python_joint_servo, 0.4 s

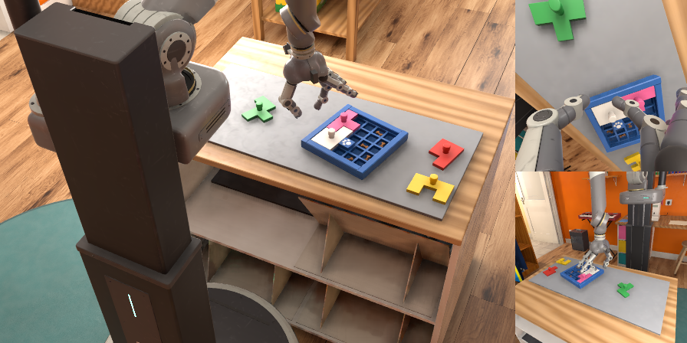R joints 17 59 11 107 -56 18 73, 555 -104 106, 5 -4 -100, 77 -63 6, 38, tips 0 -32 176, 30 123 158, 0 29 178, -30 125 157. Torso joints 919. Camera -698 -673 1170, 63 37 -69, 46 -89 -6
arm.servo_j([0.299, 1.036, 0.188, 1.874, -0.977, 0.318, 1.267])
arm.gripper.move(0.038)
arm.move_thumb(0.000, -0.032, 0.176)
arm.move_index(0.030, 0.123, 0.158)
arm.move_middle(0.000, 0.029, 0.178)
arm.move_ring(-0.030, 0.125, 0.157)
torso.move(0.919)

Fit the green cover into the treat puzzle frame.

arm.servo_j([0.111, 1.050, 0.194, 1.840, -0.951, 0.356, 1.322])
arm.move_thumb(0.000, -0.033, 0.176)
arm.move_index(0.030, 0.124, 0.157)
arm.move_middle(0.000, 0.030, 0.178)
arm.move_ring(-0.030, 0.124, 0.158)
